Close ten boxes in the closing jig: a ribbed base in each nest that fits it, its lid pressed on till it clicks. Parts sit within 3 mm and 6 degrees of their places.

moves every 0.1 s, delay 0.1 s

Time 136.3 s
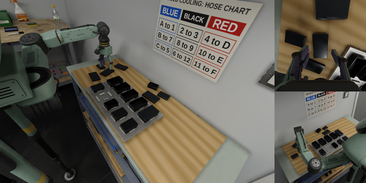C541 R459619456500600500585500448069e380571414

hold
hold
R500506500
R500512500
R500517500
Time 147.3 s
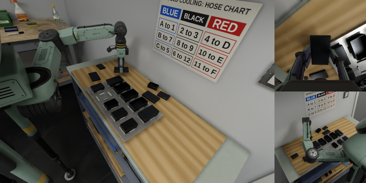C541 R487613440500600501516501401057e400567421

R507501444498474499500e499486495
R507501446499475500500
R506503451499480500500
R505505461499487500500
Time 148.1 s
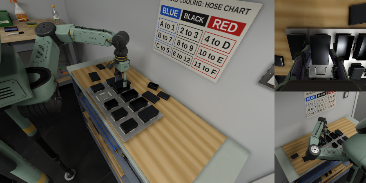C541 R490615405500600501561501421057e401559418

hold
hold
hold
R501503499
R501507499e500500500
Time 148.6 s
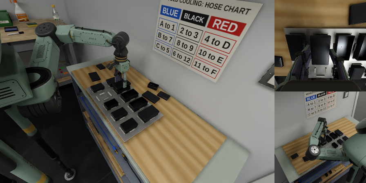C541 R490616405500600500561500421057e401559418

R501510499e500502501
R500510500e499503501
R500510500e499505502
R500510500e499505502
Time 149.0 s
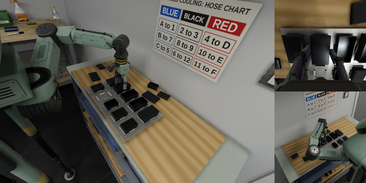C541 R491620405500600500561500421057e401561419

R500509500e499503501
R500509500
R500506500
R500503500
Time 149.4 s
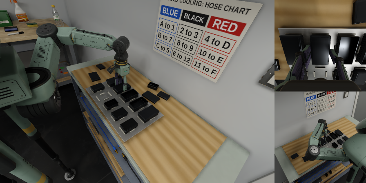C541 R491621405500600500561500421057e402561419

R500502500
R500502500500500499500
hold
hold
R500502500500500499514
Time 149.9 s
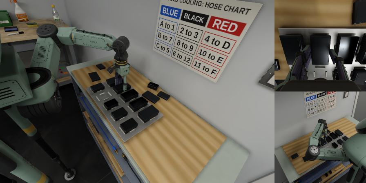C541 R491621405500600500561500421057e401561419

R500502500500500499509
hold
R500500500500500500500
R502494500500501500500
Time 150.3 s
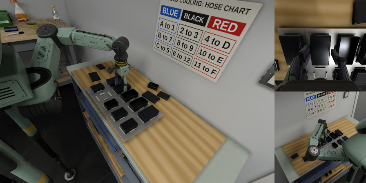C541 R491622405500600500561500421066e401561419

R504485501500504500500
R515481505500511500500
R532485510500523500500e533499507
R546493513500531500500
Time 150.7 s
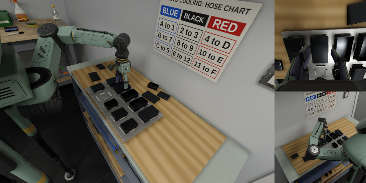C541 R493616406501600500555500417066e404560419

R551498514500534500500
R551500515501534500500e551510506
R551500515501534500500e550509502
R550500515501534499500e550509499
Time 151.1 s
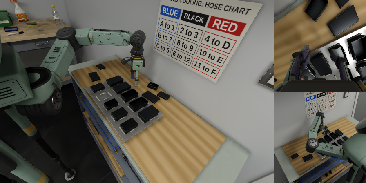C541 R513615411500600499512499401066e424564423

R551501515501534499500e549512497
R546504514501531499500e545509494
R540509511501525499500
R529511509501516499500
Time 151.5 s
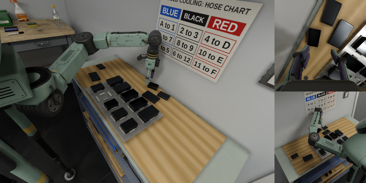C541 R534615417500600499464499407066e445568421

R514508505501507499500
R504505502
hold
R500502500
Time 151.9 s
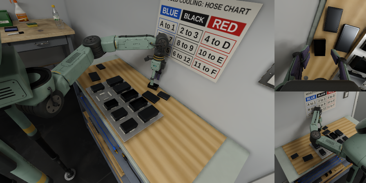C541 R542618419500600499450500413066e453571419

hold
hold
hold
R500506501500500500488
R500511502
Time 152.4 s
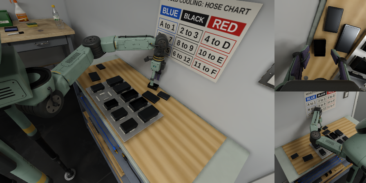C541 R542619419500600500451500413066e452571419

R500515502
R500514500
R500512499
R500509500e501500500
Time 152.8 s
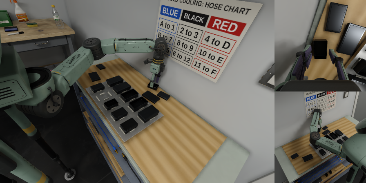C541 R542624419500600500451500413054e452574420

R500505501e500498500
hold
hold
hold
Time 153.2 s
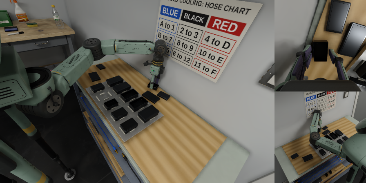C541 R542626419500600500451500413054e452574420

R500500499500499500479
hold
hold
hold
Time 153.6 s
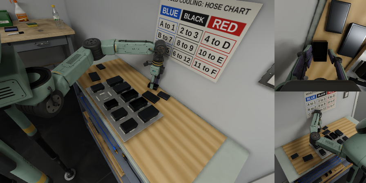C541 R542627419500600500452500413046e452574420

hold
hold
hold
hold
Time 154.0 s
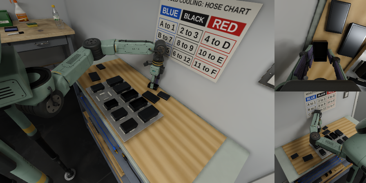C541 R542627419500600500451500413042e452574420

hold
hold
R500489500
R499477500501499500500
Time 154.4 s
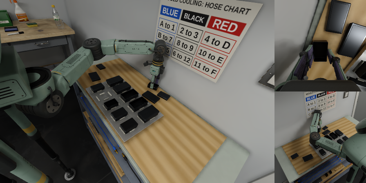C541 R542626419500600500451500413042e452574420

R490468495501493500500
R480469490500487500500
R469477486499483500500e471482503
R462488483499481501500
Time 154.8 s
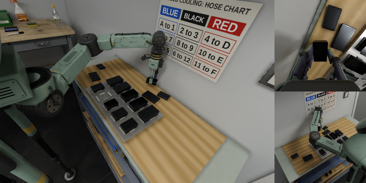C541 R536614416501600501463501407042e448569420

R458496481499480501500
R457499480499480501500e459494504
R456500481499481500500e459492501
R457501481499481501500e460492499
